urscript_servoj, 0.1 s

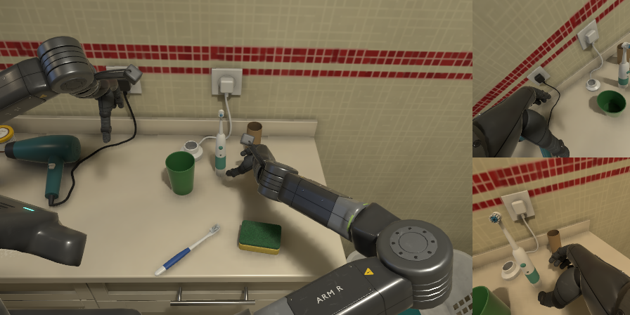R joints -38 114 34 113 46 -27 127, 575 -291 76, 40 61 -68, 84 -55 0, 62, tips 15 8 124, 21 85 126, 4 85 125, -12 86 122, -28 88 109. L joints 115 12 -72 82 -111 100 -115, 546 -6 240, 0 0 -100, -100 0 0, 96, tips 15 12 123, 21 -106 124, 4 -106 125, -13 -107 122, -28 -104 102. Torso joints 205. Camera -95 -243 759, 71 -4 -70, -2 -100 4
servoj([-0.6683, 1.9913, 0.5944, 1.9771, 0.8017, -0.4748, 2.2142]) # right
rq_move(90) # right
set_thumb([0.015, 0.008, 0.124]) # right
set_index([0.021, 0.085, 0.126]) # right
set_middle([0.004, 0.085, 0.125]) # right
set_ring([-0.012, 0.086, 0.122]) # right
set_little([-0.028, 0.088, 0.109]) # right
servoj([2.0114, 0.2138, -1.2580, 1.4380, -1.9343, 1.7509, -2.0027]) # left
rq_move(0) # left
set_thumb([0.015, 0.012, 0.123]) # left
set_index([0.021, -0.106, 0.124]) # left
set_middle([0.004, -0.106, 0.125]) # left
set_ring([-0.013, -0.107, 0.122]) # left
set_little([-0.028, -0.104, 0.102]) # left
set_torso([0.205])

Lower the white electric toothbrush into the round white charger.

servoj([-0.6930, 2.0121, 0.6157, 1.9713, 0.7849, -0.4809, 2.2439]) # right
rq_move(104) # right
set_thumb([0.015, 0.014, 0.124]) # right
set_index([0.021, 0.083, 0.126]) # right
set_middle([0.004, 0.084, 0.125]) # right
set_ring([-0.012, 0.083, 0.122]) # right
set_little([-0.028, 0.084, 0.109]) # right
